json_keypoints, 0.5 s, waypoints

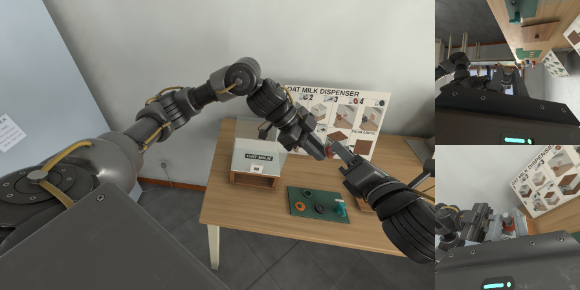R 552 4 321, 73 67 -14, 51 -67 -54, 25. L 553 41 286, 18 -80 -58, 98 11 16, 21. Base. Camera 115 50 655, 56 43 -71, 61 -79 0
{"right": {"points": [464.7, -76.8, 337.9, 540.7, 18.6, 333.4, 563.5, -11.2, 309.3]}, "left": {"points": [530.4, 136.3, 355.2, 572.7, 43.2, 289.2, 532.6, 38.5, 282.8]}, "base": [0.0, 0.0, 0.000]}

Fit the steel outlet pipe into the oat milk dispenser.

{"right": {"points": [453.5, -86.7, 339.2, 526.8, 12.2, 337.8, 555.2, -24.8, 307.8]}, "left": {"points": [529.8, 136.4, 355.7, 562.3, 42.1, 288.2, 542.6, 39.8, 284.9]}, "base": [-0.1, 0.0, 0.001]}
